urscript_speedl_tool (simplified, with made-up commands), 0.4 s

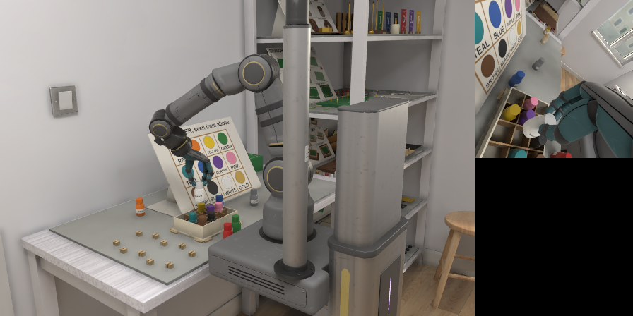R -124 402 1282, -1 100 0, 89 1 46, 16, tips 13 25 104, 18 53 105, 3 54 105. Base. Camera 559, -1 25 97, 100 2 0

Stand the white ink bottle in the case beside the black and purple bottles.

speedl(in_tool([-0.039, 0.079, 0.080, -0.01, 0.01, 0.16]), a=5)
rq_move(252)
set_thumb([0.000, 0.000, 0.000])
set_index([0.000, 0.000, 0.000])
set_middle([0.000, 0.000, 0.000])
set_base([0.000, 0.000, 0.000])
